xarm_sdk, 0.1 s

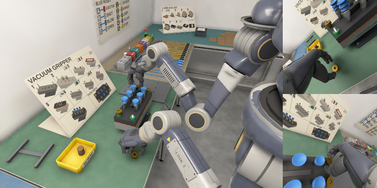R 511 -273 937, -1 0 -100, 92 -39 -1, 35, tips 14 22 124, 23 72 126, 6 72 125, -9 40 64, -21 39 58. L 389 14 843, 0 0 -100, -100 0 0, 36, tips 16 -21 124, 24 -72 126, 6 -73 125, -10 -40 66, -21 -39 60. Base. Camera 194 401 1411, 32 -75 -57, -92 -40 0
right.set_servo_cartesian([510.9, -273.0, 936.9, -179.7, 0.1, 66.9])
right.set_gripper_position(311)
right.move_thumb(14.4, 22.1, 124.1)
right.move_index(23.4, 72.5, 125.8)
right.move_middle(5.8, 71.9, 125.2)
right.move_ring(-9.5, 39.9, 63.6)
right.move_little(-21.1, 38.6, 58.0)
left.set_servo_cartesian([389.3, 13.8, 843.4, 180.0, -0.2, -89.9])
left.set_gripper_position(321)
left.move_thumb(15.6, -21.5, 124.3)
left.move_index(24.3, -72.3, 125.6)
left.move_middle(6.5, -73.1, 124.8)
left.move_ring(-9.7, -39.8, 66.0)
left.move_little(-21.5, -39.3, 59.5)
base.move(0.0, 0.0, 0.0)

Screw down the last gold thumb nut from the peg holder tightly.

right.set_servo_cartesian([510.8, -273.9, 937.2, -179.6, 0.1, 92.4])
right.set_gripper_position(316)
right.move_thumb(14.5, 22.0, 124.1)
right.move_index(23.4, 73.1, 125.0)
right.move_middle(5.8, 72.6, 125.2)
right.move_ring(-9.5, 39.9, 65.0)
right.move_little(-20.9, 38.8, 58.3)
left.set_servo_cartesian([389.3, 13.3, 843.4, 180.0, -0.1, -89.9])
left.set_gripper_position(324)
left.move_thumb(15.4, -21.6, 124.4)
left.move_index(24.2, -72.2, 125.6)
left.move_middle(6.5, -73.0, 124.8)
left.move_ring(-9.7, -39.8, 65.7)
left.move_little(-21.3, -39.3, 59.6)
